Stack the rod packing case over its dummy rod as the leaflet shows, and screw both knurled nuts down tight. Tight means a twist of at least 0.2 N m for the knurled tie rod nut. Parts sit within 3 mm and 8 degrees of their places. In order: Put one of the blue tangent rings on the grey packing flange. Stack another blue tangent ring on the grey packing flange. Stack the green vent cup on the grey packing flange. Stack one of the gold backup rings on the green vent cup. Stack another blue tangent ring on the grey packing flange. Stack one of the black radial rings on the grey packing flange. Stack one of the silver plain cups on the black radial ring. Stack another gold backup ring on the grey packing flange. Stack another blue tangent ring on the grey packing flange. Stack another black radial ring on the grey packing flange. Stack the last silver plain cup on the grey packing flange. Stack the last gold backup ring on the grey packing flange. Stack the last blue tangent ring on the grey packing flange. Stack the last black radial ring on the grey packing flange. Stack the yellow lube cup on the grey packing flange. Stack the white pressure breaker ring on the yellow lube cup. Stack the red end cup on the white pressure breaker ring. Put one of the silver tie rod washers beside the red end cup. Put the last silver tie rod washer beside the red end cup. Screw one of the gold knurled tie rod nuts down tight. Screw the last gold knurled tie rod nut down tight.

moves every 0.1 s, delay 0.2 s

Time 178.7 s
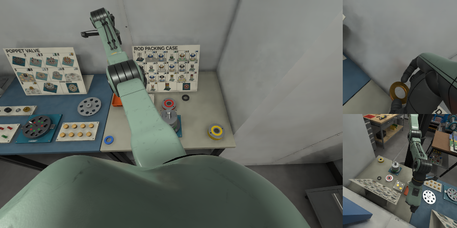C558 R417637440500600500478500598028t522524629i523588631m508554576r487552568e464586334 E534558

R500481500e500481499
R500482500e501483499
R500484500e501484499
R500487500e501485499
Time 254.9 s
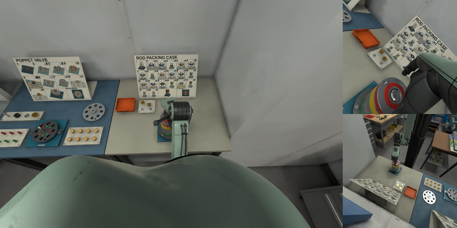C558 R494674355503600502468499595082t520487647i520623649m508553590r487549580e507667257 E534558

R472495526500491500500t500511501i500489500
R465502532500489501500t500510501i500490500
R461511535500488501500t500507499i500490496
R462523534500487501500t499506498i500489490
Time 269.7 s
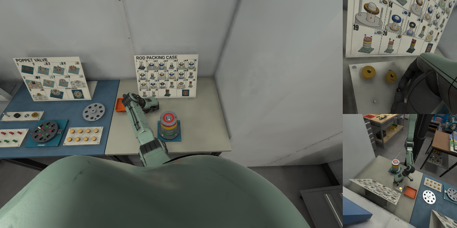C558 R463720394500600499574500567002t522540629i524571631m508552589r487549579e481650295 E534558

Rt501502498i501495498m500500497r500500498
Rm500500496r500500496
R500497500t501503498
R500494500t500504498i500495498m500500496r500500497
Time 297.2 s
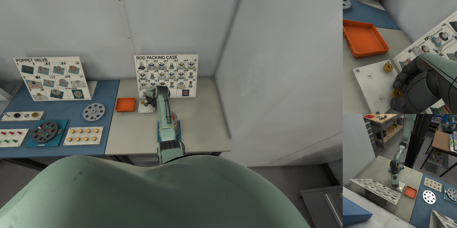C558 R465714405500600500447500585019t519535648i531573650m508574649r487549578e499652297 E534558

R500499500r500500497
R500496500m500489495r500500497
R500492500r500501497
R499488500r500501497
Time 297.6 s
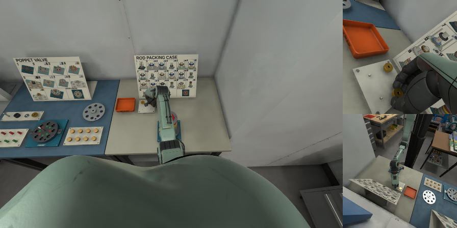C558 R465714405500600500447500585017t520537648i531573650m507573649r487549574e499652297 E534558

R499486499
R500483500r500501497
R500484500
R500490500
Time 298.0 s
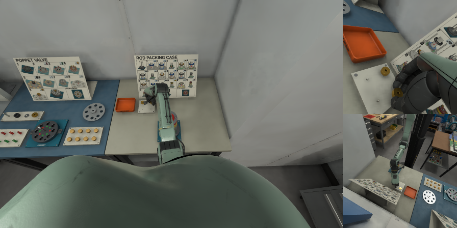C558 R465709405500600500447500585017t520537648i531573650m508573649r487550570e499653296 E534558

Rr500502498
hold
hold
R500499500
R500494500e500495500
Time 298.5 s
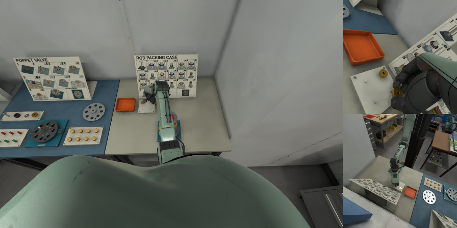C558 R465705405500600500447500585017t520537648i531573650m508573649r487552567e499652296 E534558

R500487500e500487500
R500480500e500481500
R500475499e500479500
R500474500e500479500
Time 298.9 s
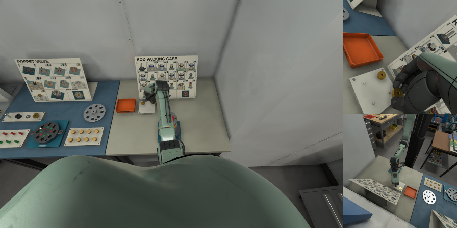C558 R465705405500600500447500585017t520537648i531573650m508573649r487552567e499654296 E534558

R500478500e500480500
R500482500e500480500
R500487500e500480500
Re500488500
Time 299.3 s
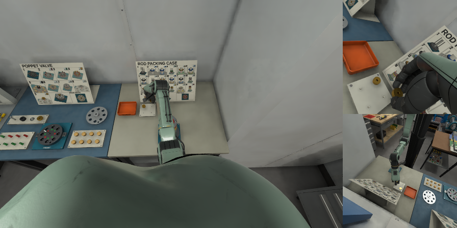C558 R465704405500600500447500585017t520537648i531573650m508573649r487552567e499652297 E534558

hold
hold
hold
hold
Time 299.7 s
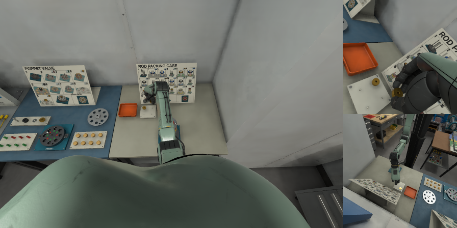C558 R465706405500600500447500585017t520537648i531573650m508573649r487552567e499652297 E534558

R502497495500498500500
R505494488500495500500
R509490480500490500500
R512486472500486500500
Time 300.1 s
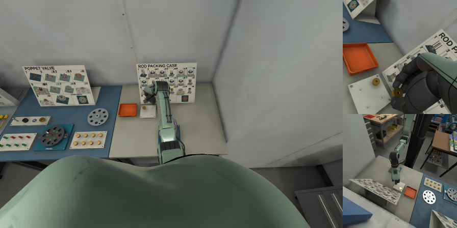C558 R466705403500600500445500583017t520537648i531573650m508573649r487552567e499653296 E534558

R516484464499483500500
R518482458499481501500
R518479456499479501500
R518478455499479500500
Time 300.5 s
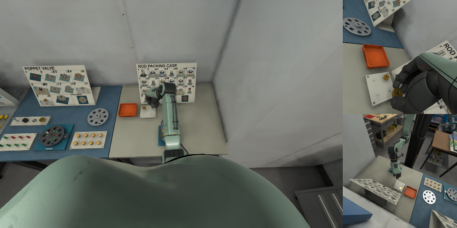C558 R471699390500600501428500569017t520537648i531573650m508573649r487552567e503657289 E534558

R518478456498479499500
R517479456498479499500
R516485458498480500500
R515492462498482500500
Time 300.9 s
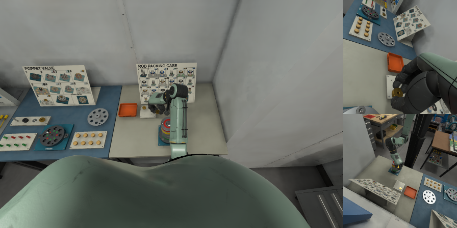C558 R480688368500600502408500540017t520537648i531573650m508573649r487552567e508661279 E534558

R512498471498486500500
R508502481498491500500
R504504490498495500500t502523493i497487496
R501505496
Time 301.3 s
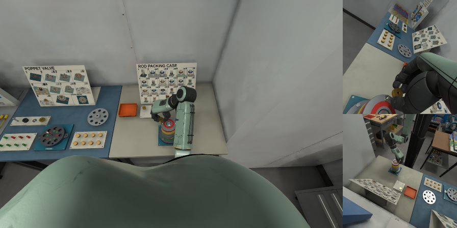C558 R485686356500600502402499521017t520537648i531573650m508573649r487552567e509663275 E534558

hold
hold
hold
R501501501
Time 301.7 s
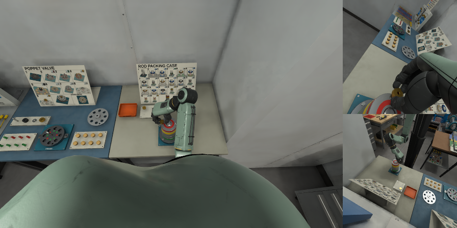C558 R485688354500600500402500518017t519536648i531572650m508573649r487552567e510663274 E534558

R501503502
R501503501
R500503500
R500504500
R500503500500501499500
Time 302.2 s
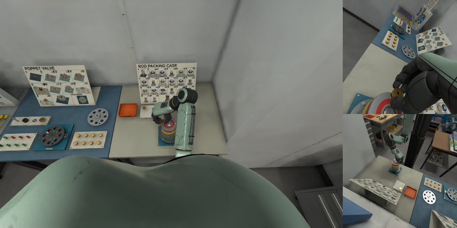C558 R486689354500600500402500518017t519536648i531572650m508573649r487552567e510663274 E534558

R500502500500509499500
R500501500500520500500
R500500500500532500500
R500500500501540500500
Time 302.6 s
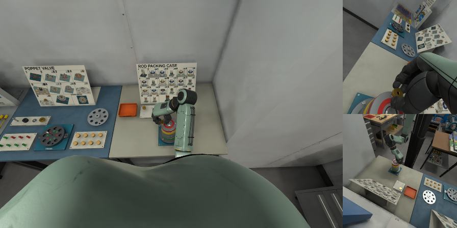C558 R486690354501600500404501527017t519536648i531572650m508573649r487552567e509664270 E534558

R500500500501540500500
R500500501501538500500
R500501501501536500500
R500500500501534499500
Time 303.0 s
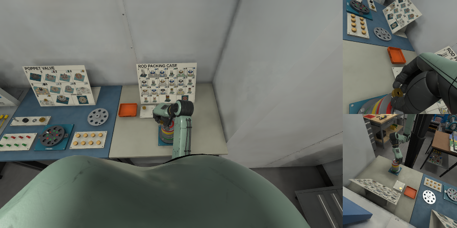C558 R486690355500600499434500575017t519536648i531572650m508573649r487552567e507667255 E534558

R500500500500533499500
R500500500500527500500
R500500500501513500500
hold
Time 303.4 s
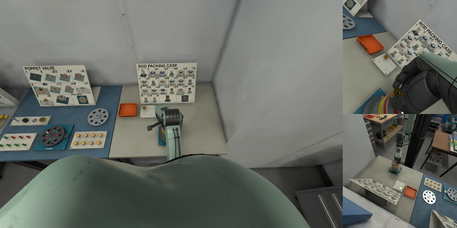C558 R486690355500600499475501597017t519536648i531572650m508573649r487552567e506668249 E534558

hold
R500501500t502519494i498490496m500492497
R500502500t501507498i499496499m500497499
R501503500499497500500t500499500i500501500m500501500
R500505498499495500500
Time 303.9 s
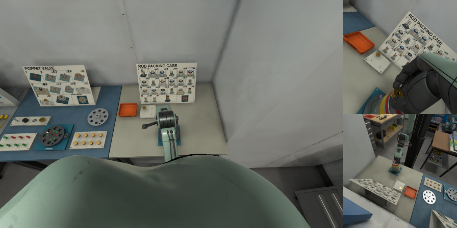C558 R486690354500600500486500599018t519536648i531572650m508573649r487552567e506668247 E534558

R495505489500496500500i500501500m500501500
R493503481t500499500
R507502485t500497500i500502500m500499499
R524502495t500494500i499507499m500496497r500499503
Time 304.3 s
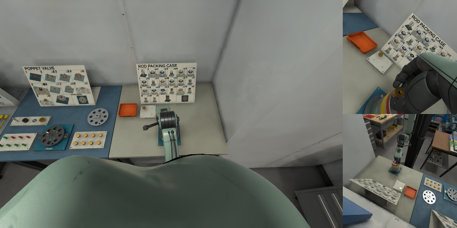C558 R485691352500600501481499598024t519535648i531575650m508582651r487552567e507668243 E534558

R529503506t500494500i499507498m500495496r500497507
R523504515t500496500i497498497r500497508
R504502520i498496498m500502500r500498508
R483501520i499498500m500502501r500499506
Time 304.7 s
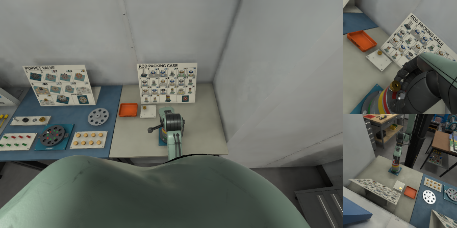C558 R492691353500600501481499598036t519530648i532589651m508581649r487551570e508668244 E534558

R469500510
R466500497i500499501m500501501
R471500484t507504501r500500501
R480500477t511511500
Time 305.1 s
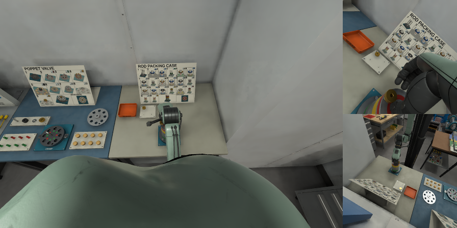C558 R487692359501600500481500598040t513525648i530584649m508583649r487548579e506668251 E534558

R499500478t504505500
R517499485t501501500
R530499495t499499500
R537500504
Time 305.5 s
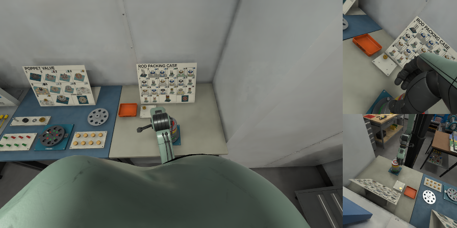C558 R480692351501600501481500598036t521529649i530584650m508584650r487548580e507668245 E534558

R532501511m499490498
R522502517t499500500i499493499
R501500521i500495499m500499500
R481499520i500499500m500501500
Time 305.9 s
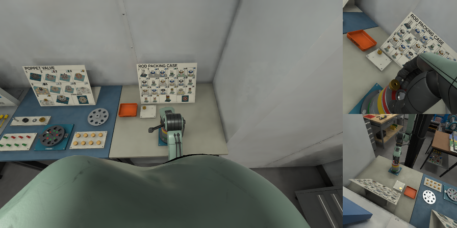C558 R493692353500600500481500598037t520528649i531585650m508583650r487548580e507668246 E534558

R469499510
R467500497
R471500483t508505500
R479500475t513511500
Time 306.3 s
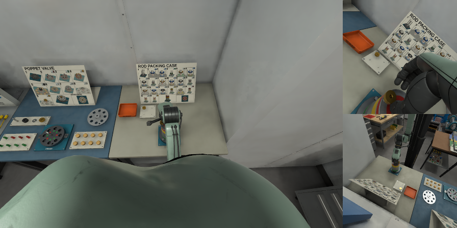C558 R486691359501600500481501598043t509522648i531583650m508584650r487548580e506668251 E534558

R498501478
R517501485t500501500
R530501495
R535501504t498499500
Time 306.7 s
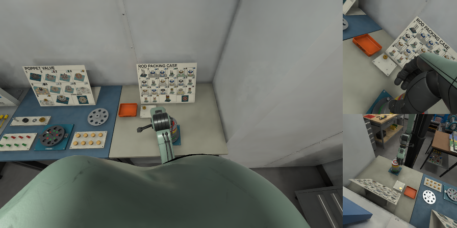C558 R480692351501600501481500598035t521529649i531583650m508584650r487548580e507668245 E534558

R530502511m499490498
R521502516
R501500519i499494499m500499500
R483500519i500499500m500501500
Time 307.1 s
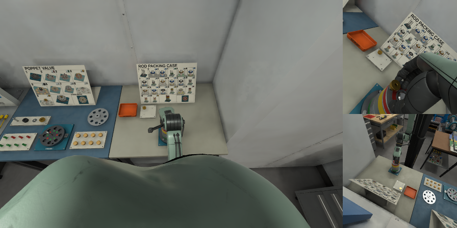C558 R493692353500600500481500598036t520529649i531585650m508583650r487548580e507668246 E534558

R471500509
R467499497
R470499484t507504500
R479499476t510511500
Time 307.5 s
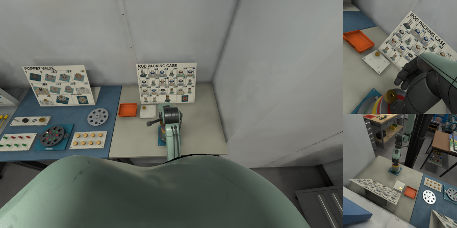C558 R487692359501600500481500598039t513525649i531583650m508583650r487548580e506668251 E534558

R499500477t504505500
R517500484t500501500
R529500495
R535501503
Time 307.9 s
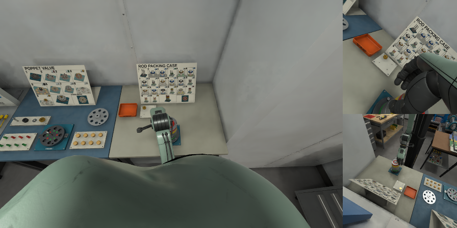C558 R481692350501600501481500598035t521530649i531583650m508584650r487548580e508668243 E534558

R531501511m498488498
R522501516
R503500520i498493499m500499500
R485499521i500498499
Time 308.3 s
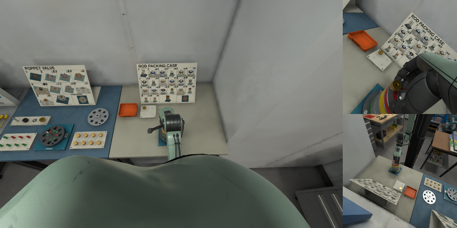C558 R492692353500600500481500598036t520529649i531586650m508583650r487548580e507668246 E534558

R472500511i500500499
R467501497i500501500m500501500
R470500483t507504500
R479500476t511510500
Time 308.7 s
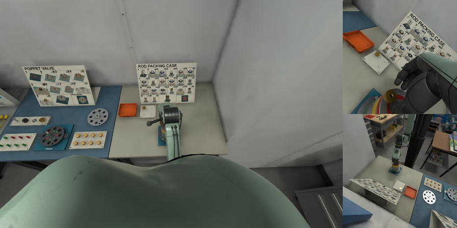C558 R486692359501600500481501598042t510522649i531583649m508583650r487548580e505668251 E534558

R499500478
R517500484t500501500
R529501494t499499500
R536502503
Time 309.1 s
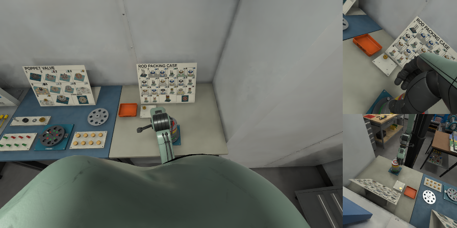C558 R481691350500600501481500598036t521530649i530584650m508585650r487548580e508668243 E534558

R531502511t499499500m499488498
R524501515i498492499m500493498
R513500511i499492499m500499500
Ri500498500m500501500
